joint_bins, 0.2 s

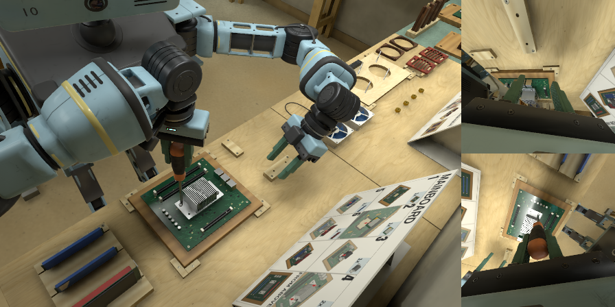R joints 139 15 -79 99 -68 101 -39, 418 -10 212, -1 2 -100, -79 -61 -1, 29. L joints 118 54 -81 95 119 -86 -69, 502 226 94, -19 -50 -85, 94 -35 0, 53. Torso joints 362. Base. Camera 779 -249 721, -45 49 -75, 66 74 8

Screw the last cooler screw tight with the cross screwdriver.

132 129 124 128 131 125 121 0 129 128 128 128 128 127 128 122 126 128 128 128
